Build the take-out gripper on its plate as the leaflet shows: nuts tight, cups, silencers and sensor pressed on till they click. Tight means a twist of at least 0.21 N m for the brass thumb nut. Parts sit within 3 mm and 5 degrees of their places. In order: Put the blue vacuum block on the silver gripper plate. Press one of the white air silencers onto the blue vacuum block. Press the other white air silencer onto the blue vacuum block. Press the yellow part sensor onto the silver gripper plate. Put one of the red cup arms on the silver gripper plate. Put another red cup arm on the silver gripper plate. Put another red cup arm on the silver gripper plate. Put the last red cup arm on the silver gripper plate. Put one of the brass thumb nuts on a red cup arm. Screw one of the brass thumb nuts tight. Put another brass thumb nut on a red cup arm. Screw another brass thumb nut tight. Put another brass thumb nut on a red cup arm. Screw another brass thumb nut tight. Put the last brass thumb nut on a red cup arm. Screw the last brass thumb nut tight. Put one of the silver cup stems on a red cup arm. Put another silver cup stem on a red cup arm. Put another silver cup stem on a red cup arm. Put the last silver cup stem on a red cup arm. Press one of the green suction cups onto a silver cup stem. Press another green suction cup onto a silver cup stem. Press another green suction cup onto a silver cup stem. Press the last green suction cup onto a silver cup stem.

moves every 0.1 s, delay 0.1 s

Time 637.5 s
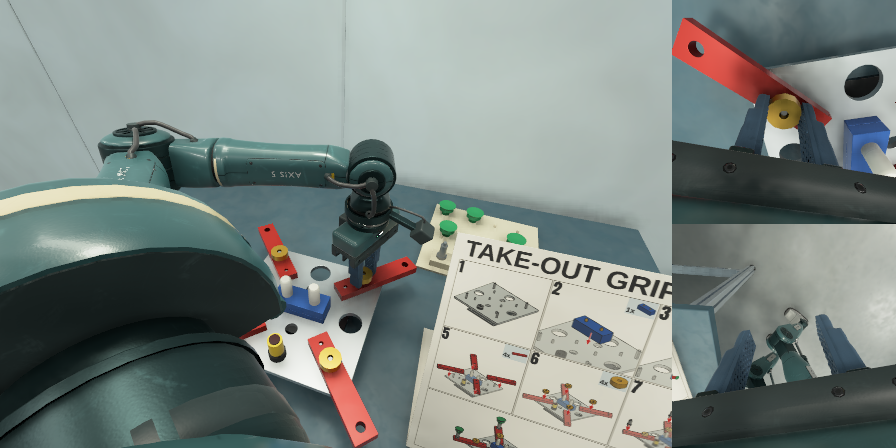C540 R621591195501600500495500400061e587540127 L511610346501600500419501442029e436553347 E550540

L500500500500555500500
L500500500500555500500
L500500500500555500500e501496501
L500500500500554500500
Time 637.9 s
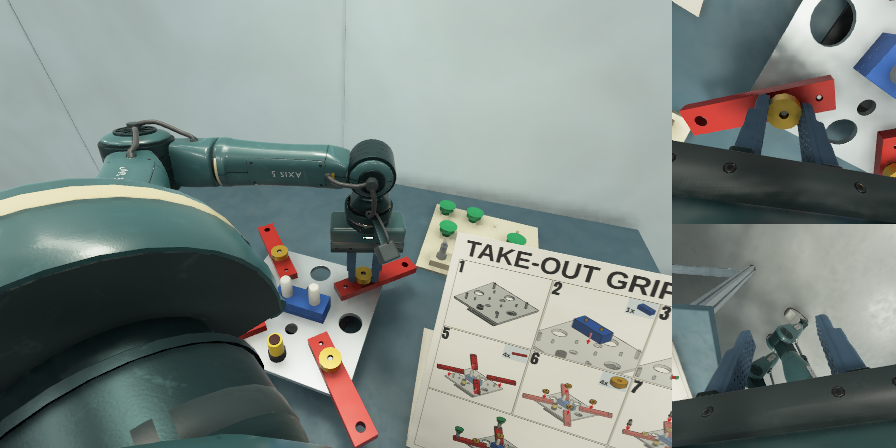C540 R621591195501600500495500400061e587540127 L511610346500600500403501522029e436552347 E550540

L500500500500554500500
L500500500500555500500
L500500500500555500500
L500500500500542500500
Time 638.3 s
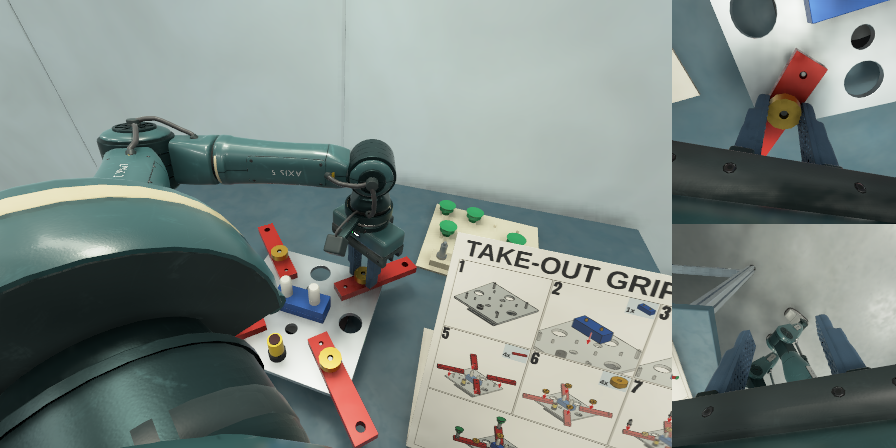C540 R621591195501600500495500400061e587540127 L511610346500600499442501582029e436552347 E550540

L500500500500520500500
hold
hold
L500500500500500500514
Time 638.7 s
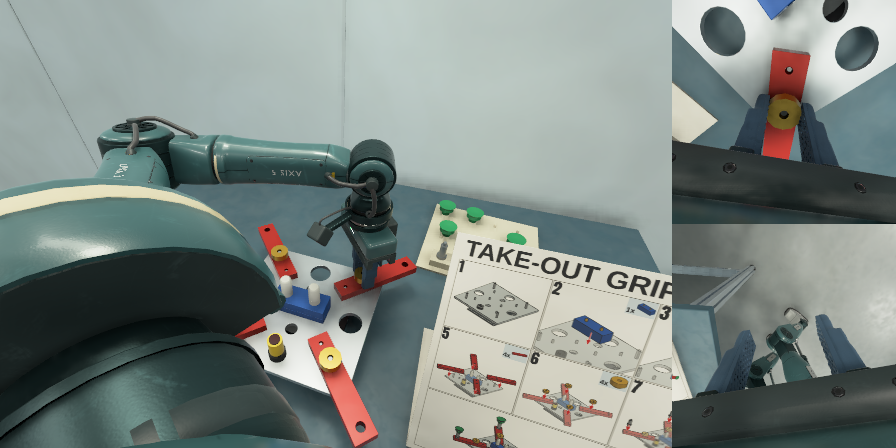C540 R621591195501600500495500400061e587540127 L511610346500600499467501594029e436552347 E550540

L500500500500500500512
hold
hold
L500500500500496500500
